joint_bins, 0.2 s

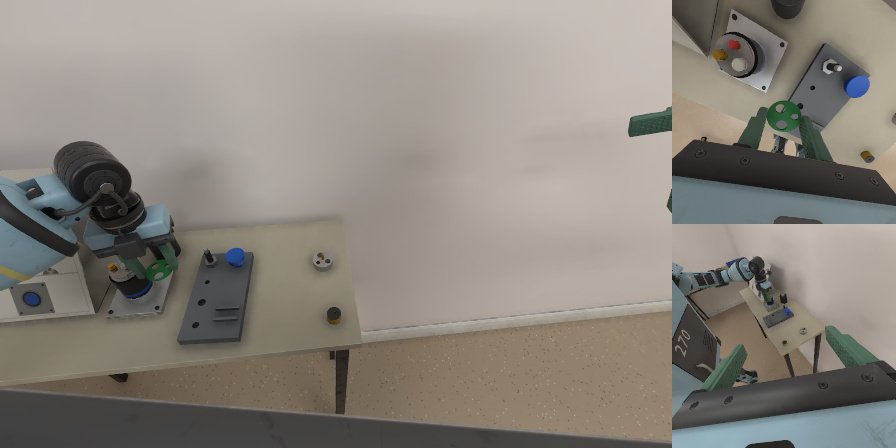R joints 62 87 -34 116 -35 62 -52, 365 -284 434, 24 88 -41, 97 -24 4, 110. L joints 52 57 -43 108 -110 103 62, 412 355 138, 0 0 -100, 40 -92 0, 45. Torso joints 515. Base. Head 4 46. Camera 95 6 601, 69 5 -72, 7 -100 0

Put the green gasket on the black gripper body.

128 128 128 128 128 128 128 255 126 133 137 119 130 128 163 83 128 128 128 128 128 128
